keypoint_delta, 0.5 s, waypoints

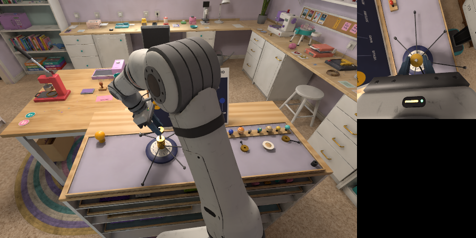R -81 503 492, 50 86 -3, -6 0 -100, 33. Base. Camera 658, 0 67 74, 100 0 0

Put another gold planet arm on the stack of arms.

R498536500498500468502500532 B500500500
